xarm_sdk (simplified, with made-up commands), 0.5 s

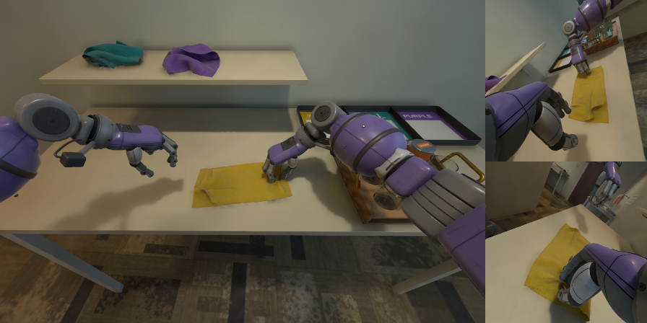R 574 -110 818, 0 2 -100, -10 99 2, 17, tips 15 31 124, 24 62 125, 6 63 126, -10 41 65. L 509 203 933, 6 -8 -100, -61 79 -10, 40, tips 15 -19 125, 24 -74 126, 6 -75 125, -10 -40 66. Base. Head 0 46. Camera 173 0 1294, 70 0 -72, 0 -100 0
right.set_servo_cartesian([573.9, -109.5, 817.9, 178.9, -0.2, -174.1])
right.set_gripper_position(149)
right.move_thumb(14.8, 30.7, 124.4)
right.move_index(23.6, 62.4, 125.1)
right.move_middle(6.2, 62.7, 125.5)
right.move_ring(-10.0, 40.5, 64.9)
left.set_servo_cartesian([508.6, 202.9, 932.8, -174.4, 0.0, -142.1])
left.set_gripper_position(355)
left.move_thumb(15.0, -19.4, 124.5)
left.move_index(23.8, -74.3, 125.5)
left.move_middle(6.4, -74.6, 125.0)
left.move_ring(-9.9, -40.1, 66.5)
base.move(0.0, 0.0, 0.0)
head.move(0.1, 45.8)

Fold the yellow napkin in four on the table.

right.set_servo_cartesian([573.8, -112.5, 827.7, 178.9, -0.2, -174.1])
right.set_gripper_position(269)
right.move_thumb(14.8, 23.1, 124.4)
right.move_index(23.7, 71.0, 125.2)
right.move_middle(6.3, 70.8, 125.5)
right.move_ring(-10.0, 40.7, 66.1)
left.set_servo_cartesian([508.6, 203.0, 932.5, -174.4, 0.0, -142.1])
left.move_thumb(15.0, -19.2, 124.5)
left.move_index(24.1, -74.2, 125.6)
left.move_middle(6.5, -75.4, 125.1)
base.move(0.2, 0.0, 0.0)
